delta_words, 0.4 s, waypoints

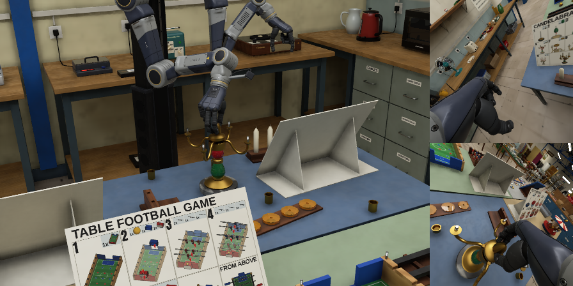R -10 582 1505, 1 100 0, -45 1 -89, 20, tips 14 29 124, 24 65 125, 5 64 125, -10 43 56, -22 42 51. L 282 444 2091, 0 100 0, -96 1 29, 43, tips 15 -7 124, 15 -87 126, 6 -44 74, -10 -40 66, -21 -39 60. Base. Camera 811, -1 39 92, 100 3 0

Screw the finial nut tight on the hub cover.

R right 2 cw 30 close 15t504518494i499493498m500493498r500499500l500500500 L right 1t500500500i500500500m500500500r500500500l500500500 B500500500
